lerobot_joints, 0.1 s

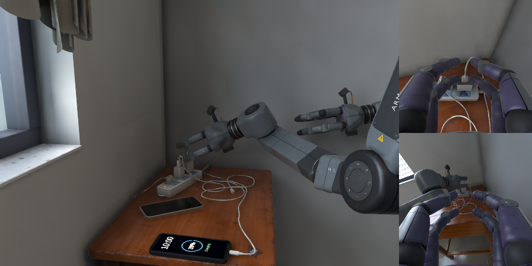R joints -10 54 -31 129 57 -7 85, 564 -48 926, 62 76 -18, 71 -65 -27, 29, tips 22 -25 176, 22 24 176, -22 24 176, -22 -24 176. L joints 8 6 -21 87 -46 -53 155, 770 253 846, 80 39 -45, 44 -90 0, 21, tips 22 20 176, 22 -20 176, -22 -22 176, -22 22 176. Torso joints 663. Camera -128 812 1132, 81 -55 -21, -56 -83 0
{"right_j1.pos": -10.0, "right_j2.pos": 53.8, "right_j3.pos": -30.7, "right_j4.pos": 129.3, "right_j5.pos": 56.8, "right_j6.pos": -7.3, "right_j7.pos": 85.2, "right_grip.pos": 19, "right_thumb_x.pos": 22.1, "right_thumb_y.pos": -24.5, "right_thumb_z.pos": 176.0, "right_index_x.pos": 22.1, "right_index_y.pos": 24.1, "right_index_z.pos": 176.1, "right_middle_x.pos": -22.1, "right_middle_y.pos": 24.1, "right_middle_z.pos": 176.1, "right_ring_x.pos": -22.1, "right_ring_y.pos": -24.1, "right_ring_z.pos": 176.1, "left_j1.pos": 7.8, "left_j2.pos": 5.6, "left_j3.pos": -21.1, "left_j4.pos": 86.7, "left_j5.pos": -45.9, "left_j6.pos": -53.4, "left_j7.pos": 154.9, "left_grip.pos": 14, "left_thumb_x.pos": 22.4, "left_thumb_y.pos": 20.1, "left_thumb_z.pos": 176.1, "left_index_x.pos": 22.1, "left_index_y.pos": -20.4, "left_index_z.pos": 175.8, "left_middle_x.pos": -22.1, "left_middle_y.pos": -21.8, "left_middle_z.pos": 175.7, "left_ring_x.pos": -22.1, "left_ring_y.pos": 21.8, "left_ring_z.pos": 175.9, "t1.pos": 662.7}

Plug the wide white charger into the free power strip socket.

{"right_j1.pos": -10.0, "right_j2.pos": 53.8, "right_j3.pos": -30.8, "right_j4.pos": 129.3, "right_j5.pos": 56.8, "right_j6.pos": -7.2, "right_j7.pos": 85.2, "right_grip.pos": 20, "right_thumb_x.pos": 22.1, "right_thumb_y.pos": -24.8, "right_thumb_z.pos": 176.1, "right_index_x.pos": 22.1, "right_index_y.pos": 24.2, "right_index_z.pos": 176.2, "right_middle_x.pos": -22.1, "right_middle_y.pos": 24.2, "right_middle_z.pos": 176.2, "right_ring_x.pos": -22.1, "right_ring_y.pos": -24.2, "right_ring_z.pos": 176.2, "left_j1.pos": 7.3, "left_j2.pos": 5.5, "left_j3.pos": -21.2, "left_j4.pos": 87.9, "left_j5.pos": -45.9, "left_j6.pos": -54.1, "left_j7.pos": 154.2, "left_grip.pos": 14, "left_thumb_x.pos": 22.5, "left_thumb_y.pos": 20.0, "left_thumb_z.pos": 176.1, "left_index_x.pos": 22.1, "left_index_y.pos": -20.2, "left_index_z.pos": 175.9, "left_middle_x.pos": -22.1, "left_middle_y.pos": -23.8, "left_middle_z.pos": 175.8, "left_ring_x.pos": -22.1, "left_ring_y.pos": 19.8, "left_ring_z.pos": 175.9, "t1.pos": 662.8}
